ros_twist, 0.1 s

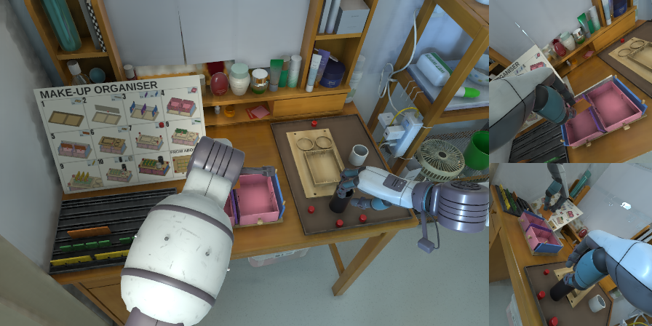R 526 -4 885, 39 8 -92, 80 47 38, 16, tips 21 40 153, 30 76 155, 6 77 154. L 673 287 913, 1 0 -100, -97 24 -1, 0, tips 22 -47 152, 30 -67 154, 6 -67 154. Base. Camera 223 442 1605, 55 -26 -79, -39 -92 4

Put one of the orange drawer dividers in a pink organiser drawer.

right_twist: {linear: {x: 0.000, y: 0.000, z: 0.000}, angular: {x: 0.00, y: 0.00, z: 0.00}}
right_gripper: {position: 0.016}
right_thumb: {thumb_x: 0.000, thumb_y: 0.000, thumb_z: 0.000}
right_index: {index_x: 0.000, index_y: 0.000, index_z: 0.000}
right_middle: {middle_x: 0.000, middle_y: 0.000, middle_z: 0.000}
left_twist: {linear: {x: -0.025, y: -0.218, z: -0.055}, angular: {x: 0.00, y: 0.00, z: 0.00}}
left_gripper: {position: 0.000}
left_thumb: {thumb_x: 0.000, thumb_y: 0.000, thumb_z: 0.000}
left_index: {index_x: 0.000, index_y: 0.000, index_z: 0.000}
left_middle: {middle_x: 0.000, middle_y: 0.000, middle_z: 0.000}
cmd_vel: {linear: {x: 0.000, y: 0.000}, angular: {z: 0.00}}
